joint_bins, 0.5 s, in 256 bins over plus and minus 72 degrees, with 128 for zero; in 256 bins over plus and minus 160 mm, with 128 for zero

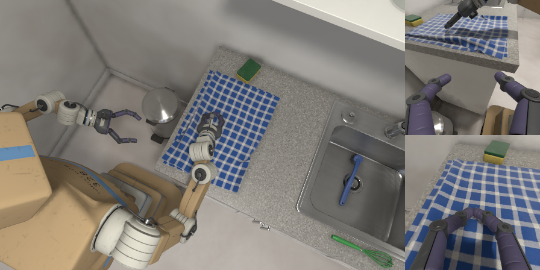R joints 8 12 3 110 -33 -57 121, 525 -277 941, 81 12 -57, 14 -99 -1, 0, tips 0 -6 146, 0 6 147. L joints 22 24 -42 122 -51 -32 142, 327 -29 975, 30 -83 -47, -94 -34 0, 72, tips 0 45 146, 0 -44 147. Torso joints 556. Camera 142 -389 1956, 27 12 -96, 43 -90 1

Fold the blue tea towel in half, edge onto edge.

127 128 127 126 132 130 125 0 128 128 128 128 128 128 128 128 128 128 128 128 128 147 128 128 128 128 128 128 128
